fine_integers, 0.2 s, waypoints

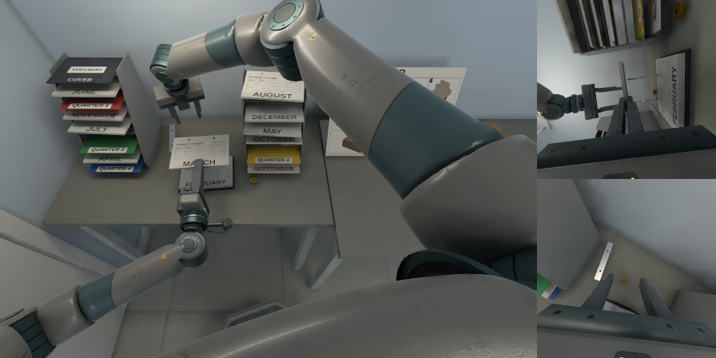R 817 34 142, 37 2 -93, 6 -100 1, 61. L 613 34 126, 97 -23 0, 0 0 -100, 6. Base. Camera 124 -21 715, 53 -18 -83, -31 -95 0
81725,3419,14220,-30751,-1006,-5988,6083,61302,3392,12619,-10954,13806,-13796,572,0,0,0

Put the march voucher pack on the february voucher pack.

81708,3421,14152,-30743,-1004,-5991,6083,61175,3644,12219,-10901,13820,-13854,0,-1,-31,3
